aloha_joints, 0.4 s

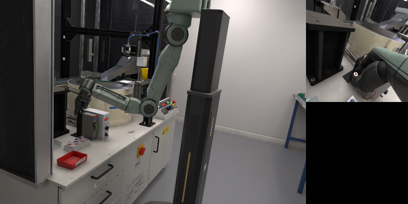R joints -32 9 101 -46 -92 87, 604 141 209, 34 2 -94, 49 -86 16, 0, tips 19 45 148, 22 66 150, 8 53 76, -13 52 68. Torso joints 675. Base. Camera -389 1190 638, 41 -88 -23, -89 -44 10
[-0.560, 0.161, 1.771, -0.810, -1.597, 1.524, 0.00, 0.019, 0.045, 0.148, 0.022, 0.066, 0.150, 0.008, 0.053, 0.076, -0.013, 0.052, 0.068, 0.675, 0.000, 0.000, 0.000]

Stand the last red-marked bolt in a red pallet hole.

[-0.679, 0.233, 1.546, -0.765, -1.816, 2.092, 0.00, 0.020, 0.054, 0.145, 0.023, 0.056, 0.147, 0.008, 0.053, 0.077, -0.013, 0.051, 0.068, 0.675, 0.000, 0.000, 0.000]
